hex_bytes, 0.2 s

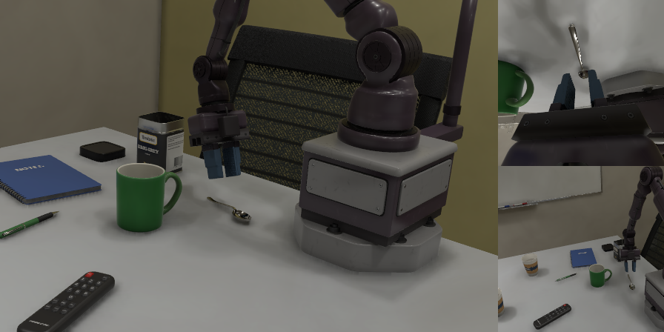R -15 409 1224, 20 93 -32, 84 0 54, 25. Camera 479, 2 31 95, 100 -7 0

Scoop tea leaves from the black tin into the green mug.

82780B852800800800BB6
